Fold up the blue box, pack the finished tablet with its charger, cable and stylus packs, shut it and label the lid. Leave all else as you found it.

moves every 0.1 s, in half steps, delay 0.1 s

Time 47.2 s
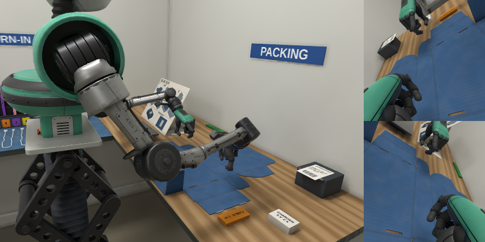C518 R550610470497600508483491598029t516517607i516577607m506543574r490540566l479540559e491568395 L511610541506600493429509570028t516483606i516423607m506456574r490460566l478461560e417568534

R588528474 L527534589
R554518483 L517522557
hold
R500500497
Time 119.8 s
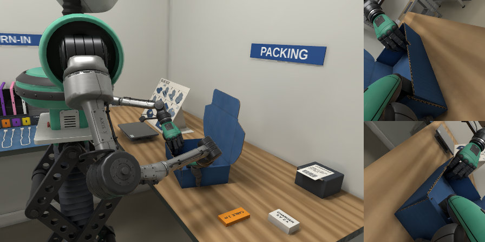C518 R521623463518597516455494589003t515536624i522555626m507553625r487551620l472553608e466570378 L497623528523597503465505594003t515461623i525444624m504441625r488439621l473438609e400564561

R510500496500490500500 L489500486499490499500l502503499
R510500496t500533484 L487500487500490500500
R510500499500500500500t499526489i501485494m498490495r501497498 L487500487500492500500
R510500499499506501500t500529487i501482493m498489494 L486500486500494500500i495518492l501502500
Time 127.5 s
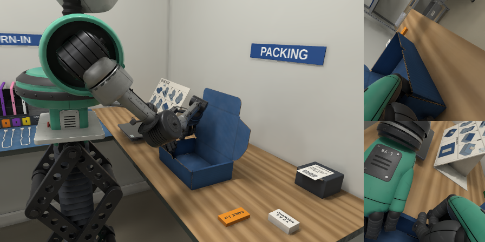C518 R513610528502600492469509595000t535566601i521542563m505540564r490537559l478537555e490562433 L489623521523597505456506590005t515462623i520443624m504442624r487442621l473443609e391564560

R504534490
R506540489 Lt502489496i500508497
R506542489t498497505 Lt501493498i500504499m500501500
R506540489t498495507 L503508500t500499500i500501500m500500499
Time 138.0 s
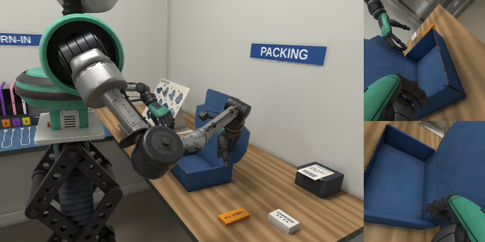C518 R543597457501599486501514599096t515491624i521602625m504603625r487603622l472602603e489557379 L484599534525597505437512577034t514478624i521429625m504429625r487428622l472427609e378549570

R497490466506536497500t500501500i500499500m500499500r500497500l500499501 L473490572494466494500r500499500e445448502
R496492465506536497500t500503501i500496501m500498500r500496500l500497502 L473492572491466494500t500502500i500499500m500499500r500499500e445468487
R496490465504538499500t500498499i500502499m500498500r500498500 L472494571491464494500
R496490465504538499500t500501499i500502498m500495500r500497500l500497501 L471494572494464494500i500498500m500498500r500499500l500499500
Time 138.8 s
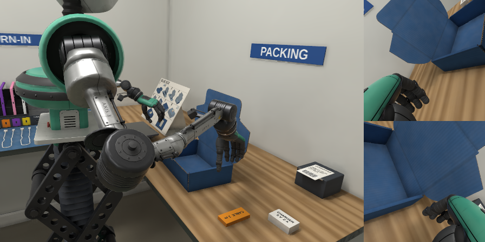C518 R541593442499600494552505585083t515498624i521596627m504596625r487597622l472597606e475553361 L473595564531595509410526535039t515480624i521426625m504426625r487426622l472424609e356540562

R497492463504536499500t500502500i500501499m500497500r500497500 L473492572493464493500
R496492462504536499500t500502500i500496500m500495500r500496500 L473492572491464494500i500499500m500499500r500499500l500499500
R496492465504538499500l501498501e466494480 L473492572491464494500i500499500
R496492467504536499500i500496500 L475490574494464494500t500501500i500498500m500499500r500498500l500498500
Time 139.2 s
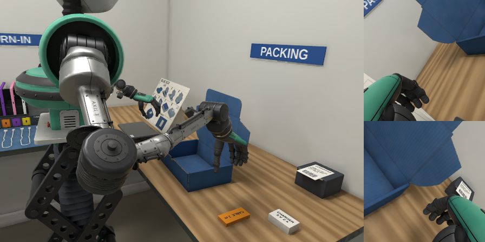C518 R540591435500600498573501568077t515502624i521596626m504593625r487593622l472595607e468551356 L467594579532594511406532509041t515481624i521425625m504425625r487425622l472423609e350544554

R499494479503522500500i500496500 L475490574494464494500
Rt500501500i500501500 L473492572491464494500t500502500m500498500
R500500500t500507500i500499500m500498500 L473494572491466494500
Rt499500500i500498500m499500500 L473494575494466494500i500499500r500499500l500499500
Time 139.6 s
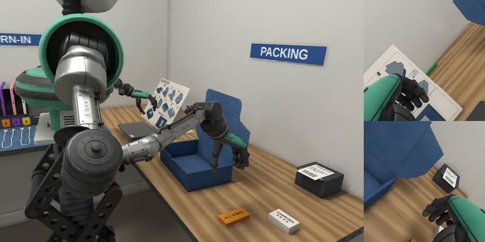C518 R540590431500600501584499554074t516503624i521593626m504591625r487591622l473593608e463551354 L462592595533593514408535483044t515482624i521423625m504424625r487423622l472421609e349548549

Rm500501500 L473492575494464494500
Rm500501500 L473492569494466494500
L483494542496478496500
L493498516
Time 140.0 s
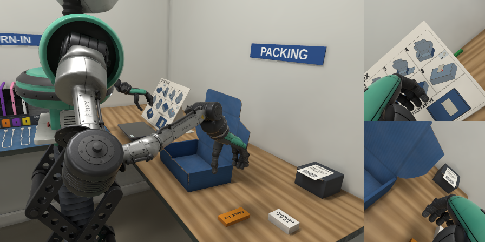C518 R540590431500600501584500555072t515503625i521591626m504591625r487591622l473593608e463551354 L456590610533593517417538459046t515483624i521423625m504423625r487422622l472420609e351552546

hold
hold
hold
hold
hold
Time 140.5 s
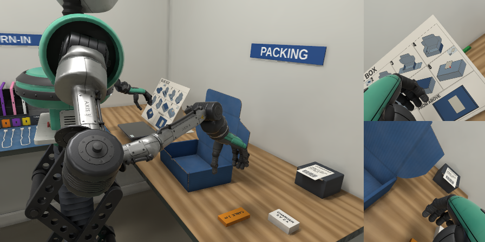C518 R540590431500600501584500555073t515503625i521591626m504591625r487591622l473593608e463551354 L455590612533593518419538456046t515483624i521423625m504423625r487422622l472420609e351553545

L503498500
hold
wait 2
B497499500
B489496500
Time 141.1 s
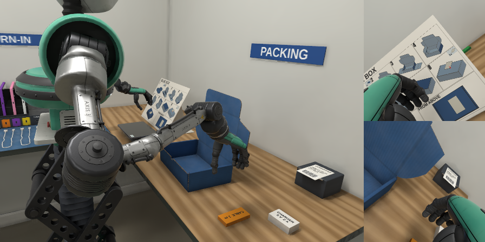C518 R540590431500600501584500555073t515503625i521591626m504591625r487591622l473593608e463551354 L456590612533593518419538456046t515483624i521423625m504423625r487422622l472420609e351553545

B478493500
B467489500
B457485500
B449482500
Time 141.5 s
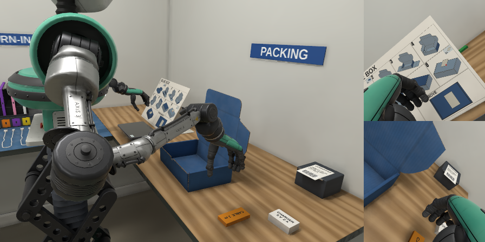C518 R534590426499600500584501555073t515503625i521591626m504591625r487591622l473593608e457551348 L450591607533593518418537456046t515483624i521423625m504423625r487422622l472420609e345553540

B444481499
B443481499
B444481500
B448482500
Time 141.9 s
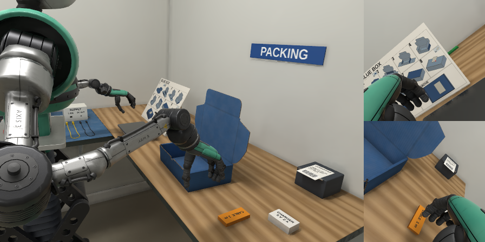C518 R515590409500600501584500555073t515503625i521591626m504591625r487591622l473593608e439551332 L432590590533593518419538456046t515483624i521423625m504423625r487422622l472420609e328553524

B453484500
B462487500
B473490500
B485495500
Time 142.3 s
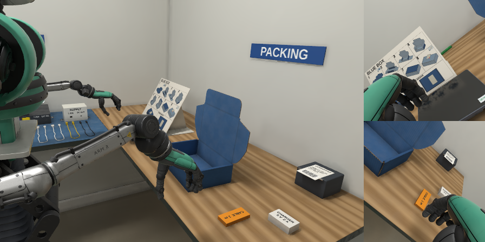C518 R500590395500600501584499555073t515503625i521591626m504591625r487591622l473593608e424551319 L416589576534592518419538456046t515483624i521423625m504423625r487422622l472420609e312553510

hold
hold
hold
hold
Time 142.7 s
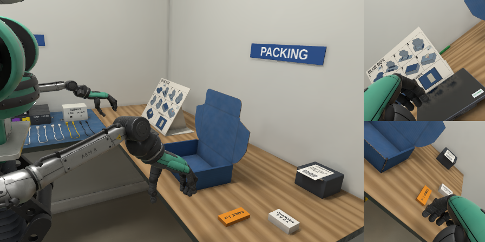C518 R497590393500600501584500555073t515503625i521591626m504591625r487591622l473593608e421551316 L414590574533593518419538456046t515483624i521423625m504423625r487422622l472420609e309553507

hold
L508520503508500486500
L521544510514502474500
L521548513513500473500
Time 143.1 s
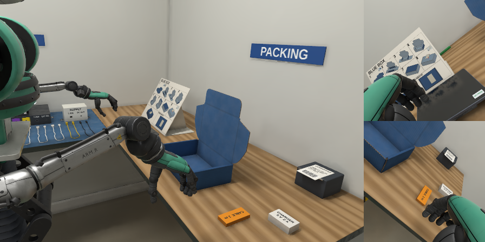C518 R497590392500600501584500555073t515503625i521591626m504591625r487591622l473593608e421551316 L414591574536591520420541457046t515483624i521423625m504422625r487422622l472420609e309554507

L517532511510500479500e493464535
L511526508510500482500e492416579
L509530508510498484500e510374617
L513542507513500479500e543410604
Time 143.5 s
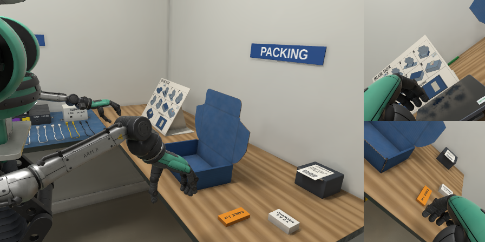C518 R497590393500600501584500555073t515503625i521591626m504591625r487591622l473593608e421551316 L419599577550582527428557461046t515484624i521423625m504422625r487422622l472420609e309547515

L514554520515496473500e558484561
L521560521518500467500e558558512
L528566520518500467500e565600483
L540556514513502476500e568592480
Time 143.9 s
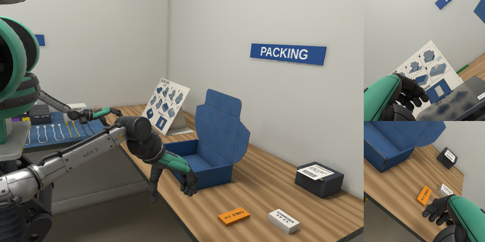C518 R497590393500600501584500555073t515503625i521591626m504591625r487591622l473593608e421551316 L422609581564568536440573468046t515484624i521423625m504422625r487422622l472420609e319541529

L550536515507502487500
L551514522503500494500
L548504522t500499500i500501500m500501500r500501500l501501500
L530504515t500495500i500505500m500505500r500505500l501505500
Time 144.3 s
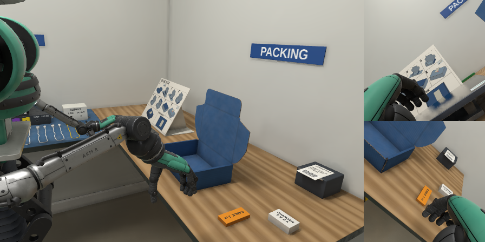C518 R497590393500600501584500555073t515503625i521591626m504591625r487591622l473593608e421551316 L432616585573557539450582473046t515484624i521423625m504422625r487422622l472420609e332555526

L506508506
L493510499t500501500i500505500m500505500r500506500l500505500
L492510497i500505500m500505500r500506500l500505500
L494508497i500505500m500505500r500506500l500505500
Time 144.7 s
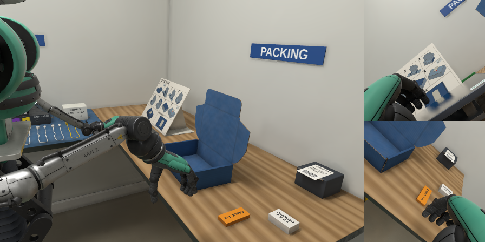C518 R497590393500600501584500555073t515503625i521591626m504591625r487591622l473593608e421551316 L435618587572557539450582473038t515480624i521428625m504428625r487427622l473425609e336557526

Li500505500m500505500r500506500l500505500
Li500505500m500505500r500506500l500505500
Li500505500m500505500r500506500l500505500
L500498500i500505500m500505500r500506500l500505500
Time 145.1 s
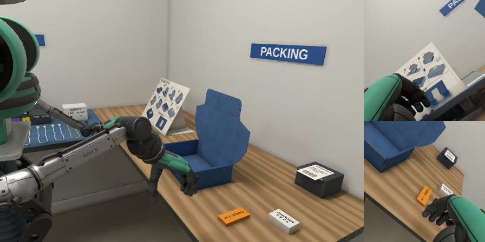C518 R497590393500600501584500555073t515503625i521591626m504591625r487591622l473593608e421551316 L435619586572557539450582473035t514484624i521434625m504434625r487435622l473432609e336558526

Li500505500m500505500r500506500l500505500
Li500505500m500505500r500506500l500505500
Li500505500m500505500r500506500l500505500
Lt501495500i500501499m500501499r500503499l500505500
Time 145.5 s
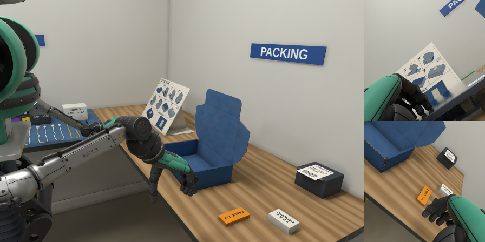C518 R497590393500600501584500555073t515503625i521591626m504591625r487591622l473593608e421551316 L435619586572557539450582473029t514484624i521440626m504439625r487442622l472438609e336558526

Lt501490500i500503499m501501499r501502499
Lt501491499
Lt500492499i500505499m500503499l500503500
Lt500494499i500506499m500504499r500502499l500504500
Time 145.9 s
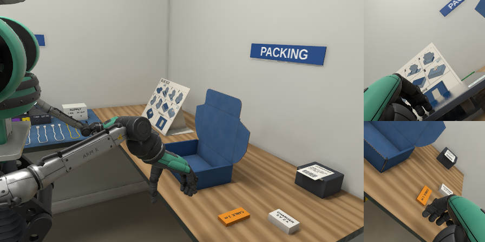C518 R497590393500600501584500555073t515503625i521591626m504591625r487591622l473593608e421551316 L435619586572557539450582473020t516476624i521441625m504441625r487444622l472443609e336557526

hold
L500500500m500504500
L503482503494500509500
L509458506492500517500t500496499m500504499
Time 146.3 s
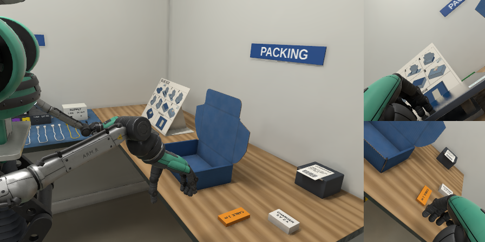C518 R497590393500600501584500555073t515503625i521591626m504591625r487591622l473593608e421551316 L435618586572557539450582473015t515473623i521443626m504442625r487445621l472447609e336557526

L516436510487500524500t500493499
L521426510485500530500t501490499i500505499m500504499l500502500
L524428510485500530500t501490498i500505498
L527432507485502527500t501491498i499508498m500504499r500501500l500503500
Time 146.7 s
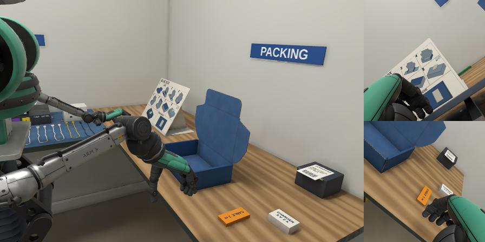C518 R497590393500600501584500555073t515503625i521591626m504591625r487591622l473593608e421551316 L437608588562571534438571466009t515470623i521446625m504446624r487445621l472447609e329549529

L524428507486502526500t500490498i499509498m500505499l500503500e517576443
L520408508485502527500t500489497m500505499e537568457
L513394513486500526500t501486496i499510497m501505499r500501500
L509384511492502520500t501483495i499510496m501506498
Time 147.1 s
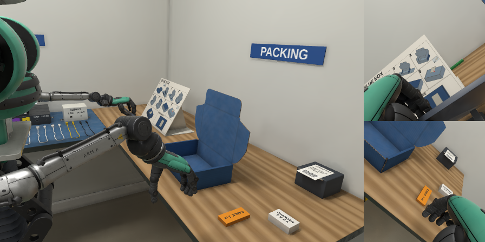C518 R497590393500600501584500555073t515503625i521591626m504591625r487591622l473593608e421551316 L442594589547585524425553461005t515469624i521449625m504449625r487446621l472451609e331559522

L511392497494504514500t501482495i499511496m501506498r500501500l501501499
L524408467496508507500t501481494i500513495m500506498r500502499
L542430440499510501500t501478493i499515494m500504498
L556464421500510500500t501476492i498515494m500506498
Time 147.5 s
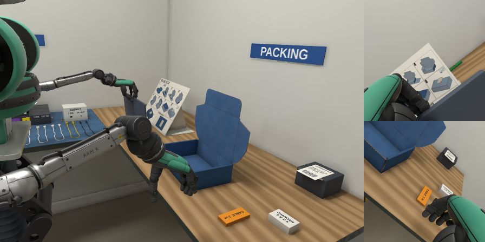C518 R497590393500600501584500555073t515503625i521591626m504591625r487591622l473593608e421551316 L444573588538590519419543460004t516470624i521449626m504451625r487448621l473451609e335553529

L565484415t502475491
L569492413499506499500t502474490i502516493m501507497
L570492415500506497500t502472490
L570494415501506499500t503470489
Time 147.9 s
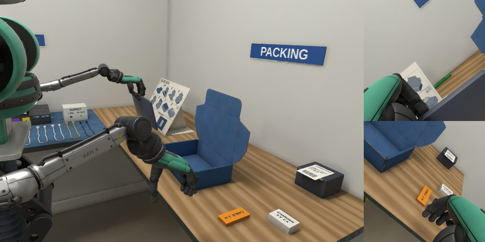C518 R497590393500600501584500555073t515503625i521591626m504591625r487591622l473593608e421551316 L457568571539591517417542464003t515470624i517451625m504452626r487449620l473452609e341556529

L569494416500506500500t503468488i502514494
L569494416
L568494415500504497500t503466486i501514494m500507496r501501500
L566492413500506497500
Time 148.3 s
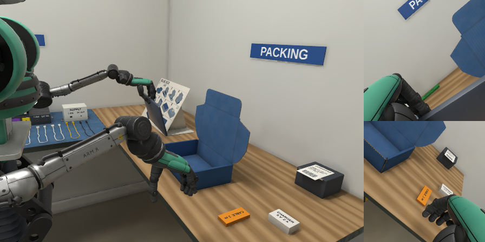C518 R497590393500600501584500555073t515503625i521591626m504591625r487591622l473593608e421551316 L472568554539591515415542468003t515471625i520452625m505452626r487449620l473451609e353561527

L566492413500506500500t503465485l499500500
L566490413500506500500t503464484i498515493m500508495r500501500
L569490413501506499500
L570492415501506499500t503464484i498517492m499509495l500501500
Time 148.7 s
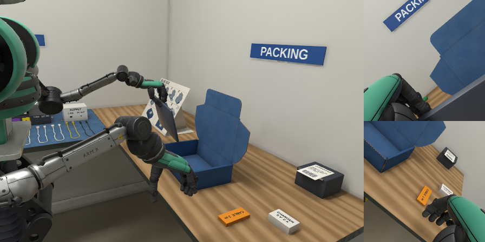C518 R497590393500600501584500555073t515503625i521591626m504591625r487591622l473593608e421551316 L486567536540591514414542471003t515470624i521452625m506452626r488450620l473450609e368565521

L572492416
L572490416499504499500
L570488415500506497500
L569488413500506497500i498519491r500501500l500501500
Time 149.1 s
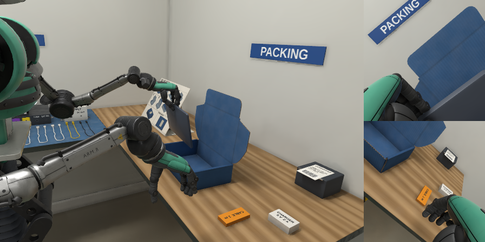C518 R497590393500600501584500555073t515503625i521591626m504591625r487591622l473593608e421551316 L502566519540591513413542474003t516469624i520450625m502452626r488450620l473451609e383566513

L569488413500506500500
L570490412500506500500e568472471
L559492426e555464490
L531494460e528476500
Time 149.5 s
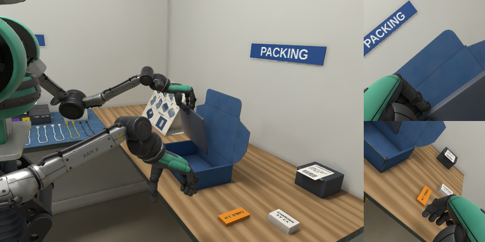C518 R497590393500600501584500555073t515503625i521591626m504591625r487591622l473593608e421551316 L517564501541591511412542477003t516469624i522451625m502452626r488451620l472451609e398563505

L507496490
L496498501
Lt501465484i496518491m503509494r500501499
hold
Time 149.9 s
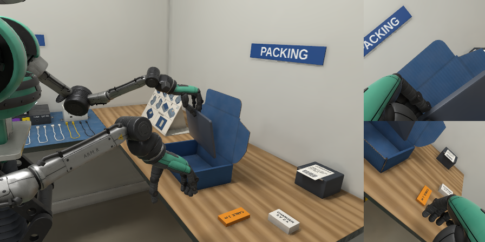C518 R497590393500600501584500555073t515503625i521591626m504591625r487591622l473593608e421551316 L521564495541591511412542478003t516469624i522451625m502452626r488451621l472451609e402560505

L500500500
L514530506500498500500e503492508
L531570514500492500500e510486507
L540586520501490499500e517484503
